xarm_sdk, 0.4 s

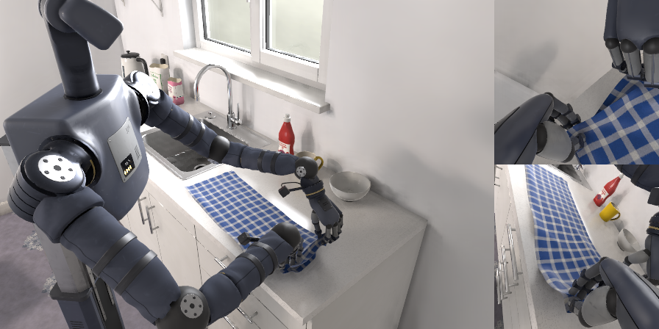R 491 32 983, 4 0 -100, 3 100 0, 0, tips 16 42 122, 21 57 124, 4 58 124, -12 54 122, -27 56 109. L 608 151 982, 0 4 -100, -67 74 3, 2, tips 16 -41 122, 21 -58 124, 4 -58 124, -13 -54 121, -28 -57 109. Camera 498 -744 1789, -11 85 -52, 99 11 -3
right.set_servo_cartesian([491.2, 32.5, 982.5, 180.0, 2.0, 178.1])
right.set_gripper_position(3)
right.move_thumb(15.7, 42.0, 121.6)
right.move_index(20.7, 56.9, 124.4)
right.move_middle(3.6, 57.8, 123.8)
right.move_ring(-12.4, 54.2, 121.6)
right.move_little(-27.4, 56.4, 109.4)
left.set_servo_cartesian([607.6, 150.9, 982.0, 178.1, 1.3, -137.9])
left.set_gripper_position(18)
left.move_thumb(15.6, -40.9, 122.3)
left.move_index(21.1, -58.2, 124.3)
left.move_middle(3.6, -57.5, 124.5)
left.move_ring(-12.5, -54.2, 121.3)
left.move_little(-27.8, -56.8, 109.4)

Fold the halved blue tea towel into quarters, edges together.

right.set_servo_cartesian([497.9, 29.6, 1002.4, 180.0, 1.3, 179.5])
right.set_gripper_position(4)
right.move_thumb(15.7, 44.9, 120.6)
right.move_index(20.6, 54.5, 124.0)
right.move_middle(3.7, 57.0, 123.5)
right.move_ring(-12.4, 54.0, 121.5)
right.move_little(-27.3, 56.4, 109.4)
left.set_servo_cartesian([615.0, 145.3, 1002.4, 178.7, 0.8, -137.6])
left.set_gripper_position(0)
left.move_thumb(15.8, -45.4, 120.8)
left.move_index(20.9, -55.3, 123.3)
left.move_middle(3.9, -56.1, 124.3)
left.move_ring(-12.6, -54.1, 121.3)
left.move_little(-27.7, -56.7, 109.4)
